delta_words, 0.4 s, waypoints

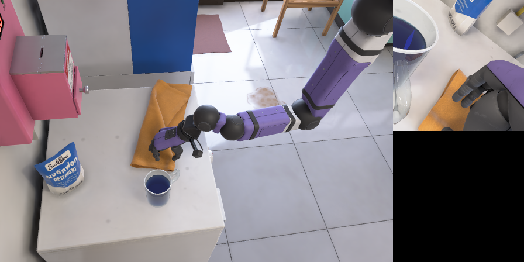R -11 955 564, 2 100 0, -100 2 4, 39, tips 15 21 122, 21 74 123, 4 75 122, -12 74 119, -28 76 107. Base. Camera 1009, 8 81 58, 100 -9 0

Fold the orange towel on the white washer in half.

R right 11 up 25 away 65 cw 6 close 1t500500500i500501500m500499500r500500500l500500500 B500500500
